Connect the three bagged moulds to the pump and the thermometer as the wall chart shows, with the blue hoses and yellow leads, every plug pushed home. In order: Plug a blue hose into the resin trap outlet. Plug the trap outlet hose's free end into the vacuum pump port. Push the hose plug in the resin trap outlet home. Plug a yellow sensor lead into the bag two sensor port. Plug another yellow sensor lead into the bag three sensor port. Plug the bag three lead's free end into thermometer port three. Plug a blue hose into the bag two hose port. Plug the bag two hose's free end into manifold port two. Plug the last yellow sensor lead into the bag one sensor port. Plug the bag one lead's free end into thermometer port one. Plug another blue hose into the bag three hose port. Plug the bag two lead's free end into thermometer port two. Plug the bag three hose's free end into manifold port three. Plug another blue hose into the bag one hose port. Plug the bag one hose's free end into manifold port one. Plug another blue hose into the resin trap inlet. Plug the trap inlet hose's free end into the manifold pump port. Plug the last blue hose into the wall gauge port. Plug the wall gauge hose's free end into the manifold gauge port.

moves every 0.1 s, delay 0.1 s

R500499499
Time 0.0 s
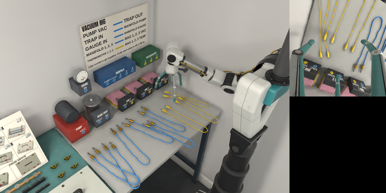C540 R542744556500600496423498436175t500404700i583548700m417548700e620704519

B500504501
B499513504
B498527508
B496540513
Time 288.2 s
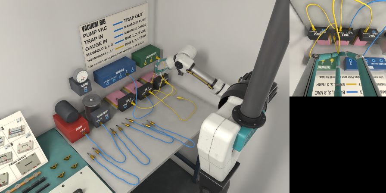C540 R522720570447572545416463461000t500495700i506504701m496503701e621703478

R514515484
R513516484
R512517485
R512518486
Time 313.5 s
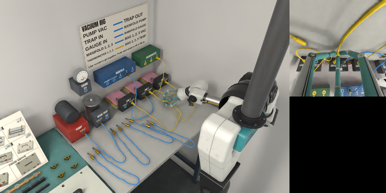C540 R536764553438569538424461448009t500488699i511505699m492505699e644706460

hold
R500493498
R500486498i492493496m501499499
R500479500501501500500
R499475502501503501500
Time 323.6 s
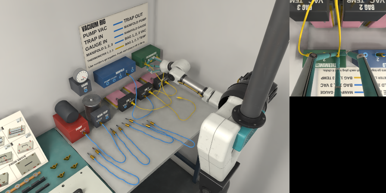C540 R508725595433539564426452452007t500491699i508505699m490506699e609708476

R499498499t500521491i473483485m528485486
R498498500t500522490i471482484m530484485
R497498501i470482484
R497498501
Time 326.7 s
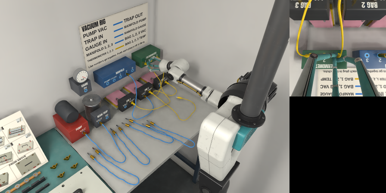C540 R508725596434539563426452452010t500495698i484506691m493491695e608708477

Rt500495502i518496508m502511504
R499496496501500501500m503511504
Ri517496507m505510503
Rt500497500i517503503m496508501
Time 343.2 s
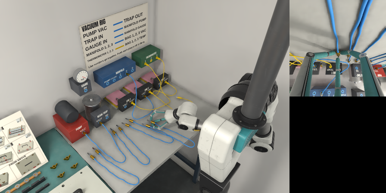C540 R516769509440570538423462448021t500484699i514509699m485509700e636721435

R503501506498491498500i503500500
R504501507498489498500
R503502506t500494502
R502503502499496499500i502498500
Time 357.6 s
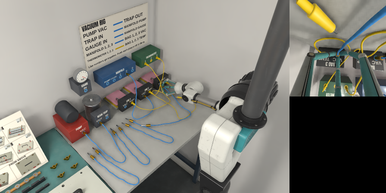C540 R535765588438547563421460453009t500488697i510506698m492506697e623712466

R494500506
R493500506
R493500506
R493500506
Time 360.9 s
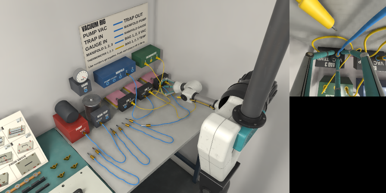C540 R533765590439548563421461453026t500481700i517510699m483510700e622711468

R505488492498500498500
R509482488496500497500
R512481485495500497500e523492500
R516482483494499496500e527489501
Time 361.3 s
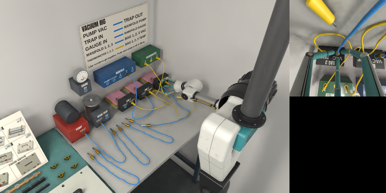C540 R534763588439550562420461454026t500481700i517510699m483510700e625711467

R520486482494499495500e530486502
R525489482493499494500e533482504
R529491482493499494500e535478505
R531493482492499494500e535476506
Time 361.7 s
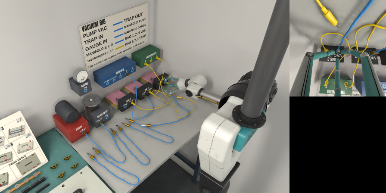C540 R541758583442557558419462456026t500481700i517510699m483510700e634707466

R531494481492499495500
R530496480493499495500
R528499478494499496500
R527503477495499496500
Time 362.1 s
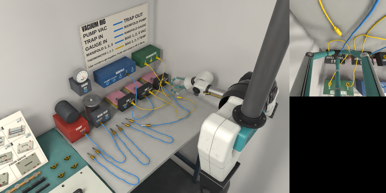C540 R551757577445566552417463459026t500481700i517510699m483510700e646700467

R526506477496499497500
R521510480497499497500
R515511485498499498500
R508512490
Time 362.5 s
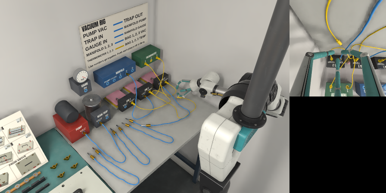C540 R560759570448570548416465460026t500481700i517510699m483510700e654696464

R504511494499500499500
R502508496
hold
hold
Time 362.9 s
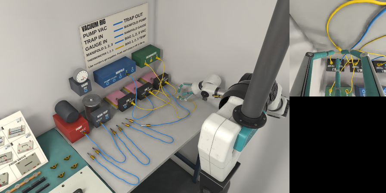C540 R562764568448572547415465460026t500481700i517510699m483510700e655696463

hold
R500500499500500501500
R500502500
R500504501499500501500
R500506501498500501500
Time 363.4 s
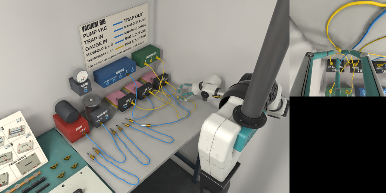C540 R562764568448571547415465460026t500481700i517510699m483510700e655696463

R500508500498499501500
R500509499
R499508498
R498506496
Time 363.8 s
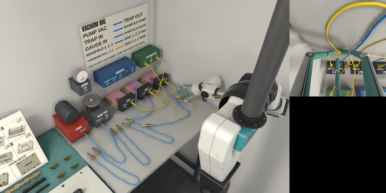C540 R562767568447572545416463460026t500481700i517510699m483510700e654695464

R495503493500500501500
R493502490
R491502487
R491502487
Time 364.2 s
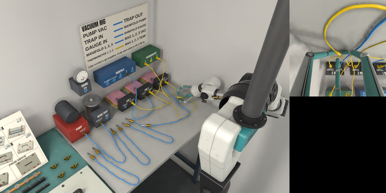C540 R561768567446571545416463460025t500482699i516509699m483510700e654696464

Rt500498501
R497502495
R499502499e497501502
R500502501
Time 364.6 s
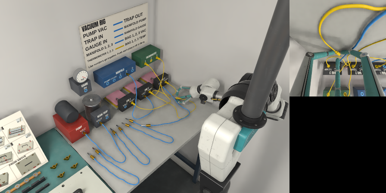C540 R559768565446571546416463460026t500481699i517510699m483510700e653698462

hold
Rt500497501
Rt500496501
hold
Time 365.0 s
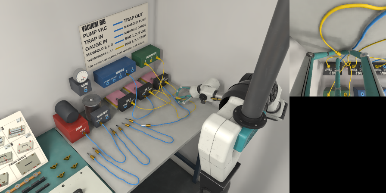C540 R559768565446571545417462460025t500483699i516510699m483510700e653698462

Rt500495501
Ri501500501
R500501500t500494501
R500500501500498500500
R499500501500495500500
R498499502500493500500
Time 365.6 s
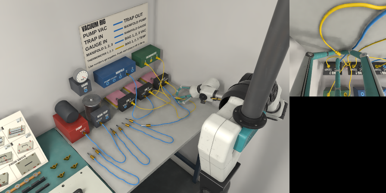C540 R559768565446571545417462459025t500481699i516510700m483510700e653698462

R498499502500491500500t500499501i500499500m501500500
R498499502500491500500t500502500i495497499m505498499
R499499501500490500500t500504499i493496498m506497498
R499499501500490501500t500501500i500501500m499500500
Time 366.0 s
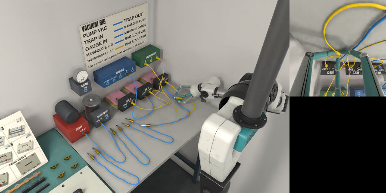C540 R559768566442571540421462452024t500481699i516509700m485509700e655692468

R500498500501492501500i499500500m500500501
R500499499t500502499i496498499m504498499
R500500498500498500500t500503499
R500500498i497498499
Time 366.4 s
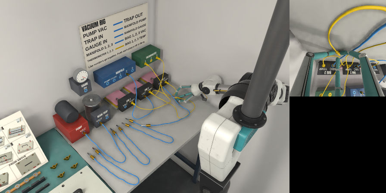C540 R559768567438570535426462445017t500483699i511507699m487507699e656685474

Rt500499502i505502502m496502502
Ri506502502
Ri506502501
Rt500498500i496497500m504497500
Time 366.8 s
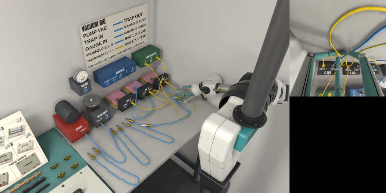C540 R559769567438570535426462445017t500485699i513508700m487507699e656684474

Rm505497500
hold
Rt500503500i497498499m503499499
Rt500504500i496498498m504498498
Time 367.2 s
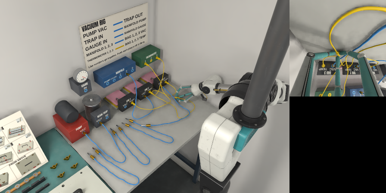C540 R559769567438570535426462445012t500485699i510506700m491505700e656684474

Rt500505499i495497498m504498498
Rt500504499m503498499
Ri496495498
hold
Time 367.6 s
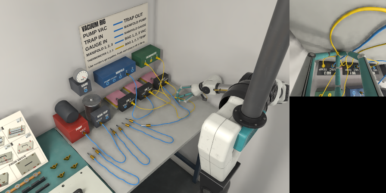C540 R559769567438570534426462445008t500487699i509507699m495503698e656684474

hold
R499495498
R499491498
R499488497500502500500
R499488496500503500500
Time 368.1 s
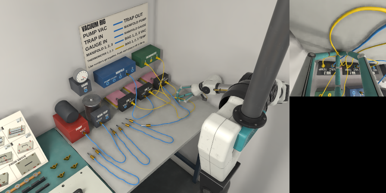C540 R559768567438571534426462445007t500487699i509506699m495503698e656684474

R497492489500507500500t500504499i497494498m501500499
R496496483500510500500
R494499476501512500500
R495499474501513500500
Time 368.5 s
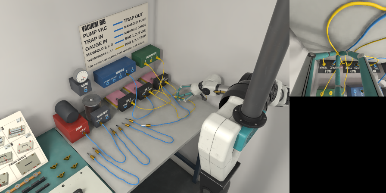C540 R558766565440571538423462450007t500487699i509506699m495503697e657688470

R495500476501511500500
R496500480501509500500
R497501486
R497502490
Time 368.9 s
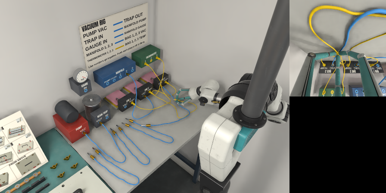C540 R556766557446571545417462460007t500487699i510505699m496503697e655700457

R499502494500501500500
R499501496
hold
hold
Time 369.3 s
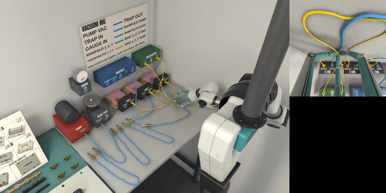C540 R556767555447571547416462462007t500487699i510505699m496503697e654703454

R502498502t500505499i497496499
R504498506
R504499506
R503500503
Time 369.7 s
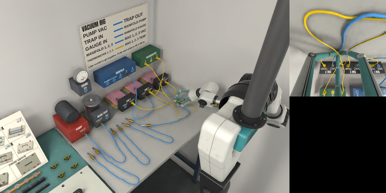C540 R556767557447571547416462462007t500488699i510506700m496503697e654702455

R501500500
R500499499t500502499i497497498m500499500
Rt500501500i499499500m500499500
Rt500499500i501500500m500501500
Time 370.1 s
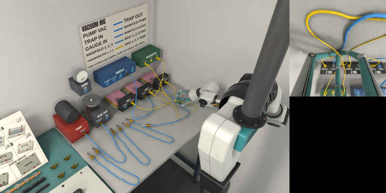C540 R557767557447571547416462462007t500488699i510506700m496503697e654702455

Rt500499500i501500500m499501500
Rt500498500i502501500m498502500
Rt500498500i502501500m497502500
Rt500495500i505503500m494503501
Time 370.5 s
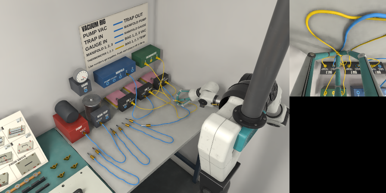C540 R557768557447571547416462462011t500486699i512507700m494504697e654702455

Rm493504502
Ri502501500m493503502
hold
Rm497501500
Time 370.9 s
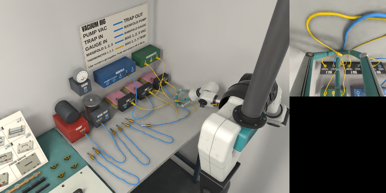C540 R557768557447571547416462462023t500481699i516509700m486508699e654702455

R500498499500498500500
R499498500500496500500m499501500
R499499501500492500500
R498499501500490500500
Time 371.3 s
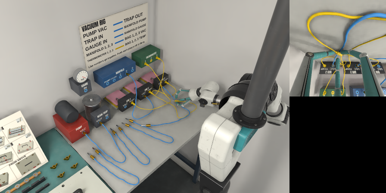C540 R557767557446571545417462459024t500481699i516509700m484509699e654701456

R499499501501488500500
R499499501500487500500t500501500
R499499501500486501500e508461534
R500499501500487501500e505458536
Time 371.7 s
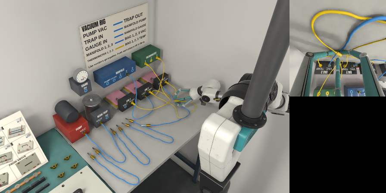C540 R556768558440570538423462448024t500482699i516509700m484509699e658692464

R500500500500489500500e502463532
R501500500500491500500e500467528
R501501499e498479519
R500501498500497500500i500500499e498488511
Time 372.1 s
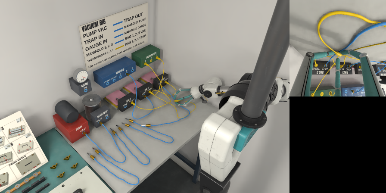C540 R556768558435570530430462439023t500482699i515510700m484509699e659681474

Ri500499499
hold
Ri501499500
Ri501499500
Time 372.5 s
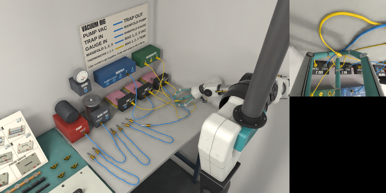C540 R556768558435570529431462438023t500483699i515510699m484509699e659678476

Rt500499500
hold
R499500497t500498501i501498501
R498499498
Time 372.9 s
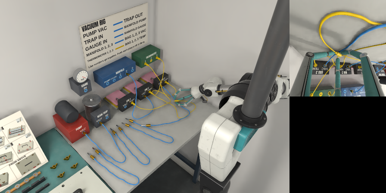C540 R556768558435570529431462438023t500482699i515510699m484509699e659678476

R497499498
R495500498i501499500
R494500497i501499500
hold
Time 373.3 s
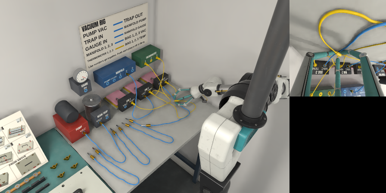C540 R555768559435570529431462438023t500482700i516508700m484509699e658678476

Ri501500500
R498501497i501501500
hold
Ri501501500
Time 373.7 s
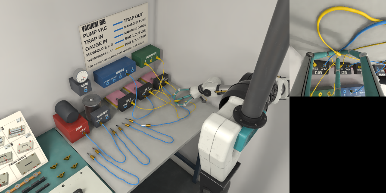C540 R555768558435570529431462438023t500482700i516508699m484509699e658679476

Ri501501500
hold
Ri500501500
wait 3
Rt500502500i498499500m502499500
R498500497t500502499i497498499m502498499
Rt500507498i492495498m508495498
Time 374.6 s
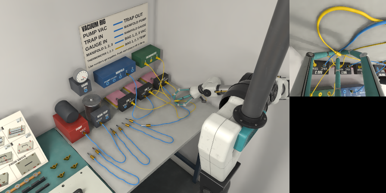C540 R555768558435570530431462438023t500482700i516509699m485509699e658679476

Rt500508498i490494497m510494497
Rt500504499i495497499m505498499
Rt500503500i496498499m503499499
R500498497
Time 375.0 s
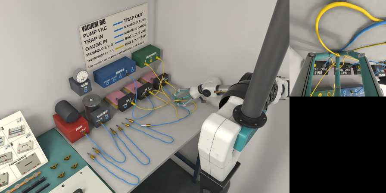C540 R554769558435570529431462438009t500489698i510505698m491504697e658680476

Ri495498498m503498499
Rt500504499i495497498m504498499
Ri494497498m505498499
hold
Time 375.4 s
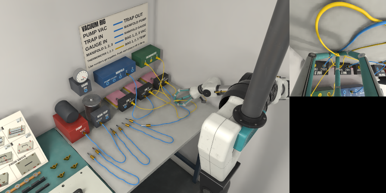C540 R554769558435570529431462438008t500490698i509506698m491504698e658680476

Rt500504499
Ri494496498m505497498
Rt500504499m506497498
Rt500505499i493496498
